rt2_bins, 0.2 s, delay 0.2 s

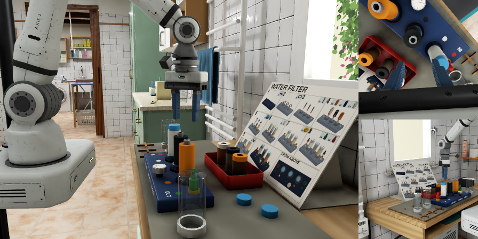R 472 -10 184, -1 1 -100, -83 55 1, 49. Base. Camera 422 -761 309, 4 98 -18, 100 -4 0

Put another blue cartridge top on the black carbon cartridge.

0 147 98 118 128 127 117 142 128 128 128
